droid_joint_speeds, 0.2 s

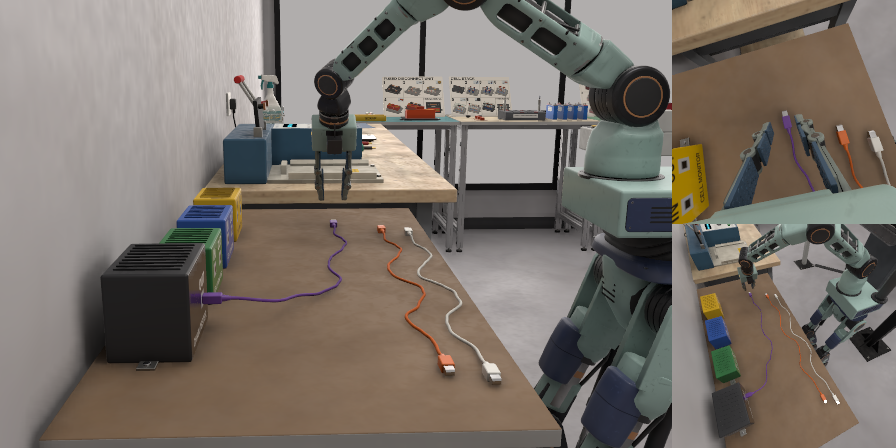R joints -4 52 -39 87 10 40 62, 553 -324 951, 0 -42 -91, -100 -1 1, 40. Torso joints 405. Base. Camera 607 1280 1244, -4 -97 -23, -100 4 0

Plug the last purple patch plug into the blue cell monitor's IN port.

[0.07, 0.07, 0.02, -0.02, 0.03, -0.04, 0.00, 0.71, 0.000, 0.000, 0.000, 0.00]
